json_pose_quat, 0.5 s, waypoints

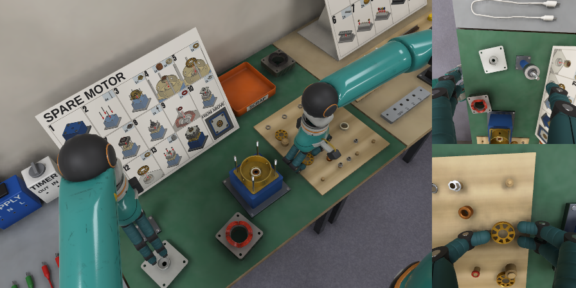R 464 -186 2, 0 0 -100, 24 97 0, 36, tips 0 -27 129, 12 26 131, -12 26 131. L 597 223 172, -1 0 -100, 97 -26 -1, 126, tips 0 75 146, 12 -74 147, -12 -74 146. Base. Camera 277 262 778, 44 -36 -82, -75 -65 -11
{"right": {"position": [0.464, -0.186, 0.002], "rotation": [0.001, 0.119, 0.993, 0.001], "gripper": 0.036, "thumb": [0.000, -0.027, 0.129], "index": [0.012, 0.026, 0.131], "middle": [-0.012, 0.026, 0.131]}, "left": {"position": [0.597, 0.223, 0.172], "rotation": [0.003, -0.793, -0.610, 0.001], "gripper": 0.126, "thumb": [0.000, 0.075, 0.146], "index": [0.012, -0.074, 0.147], "middle": [-0.012, -0.074, 0.146]}, "base": [0.000, 0.000, 0.000]}

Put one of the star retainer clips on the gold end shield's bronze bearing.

{"right": {"position": [0.464, -0.186, 0.003], "gripper": 0.025, "thumb": [0.000, -0.025, 0.130], "index": [0.012, 0.016, 0.131], "middle": [-0.012, 0.021, 0.131]}, "left": {"middle": [-0.012, -0.074, 0.147]}}
